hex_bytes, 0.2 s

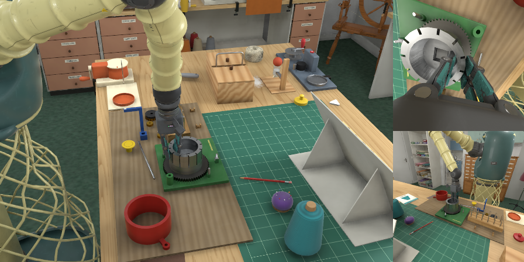R -77 815 1023, 3 100 0, -98 3 -21, 21. Base. Camera 919, 0 58 81, 100 0 0

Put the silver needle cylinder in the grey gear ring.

7FE804833800800800E56800800800
